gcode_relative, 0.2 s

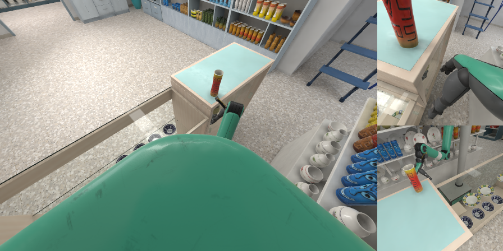R 576 286 440, -16 32 -93, 99 0 -17, 119, tips 21 -14 152, 30 130 154, 6 130 155. Camera 76 52 1135, 36 40 -85, 75 -67 0

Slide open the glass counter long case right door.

G91 G1 X-26.3 Y-1.9 Z-41.0 A2.8 B4.6 C-0.8 S119.0
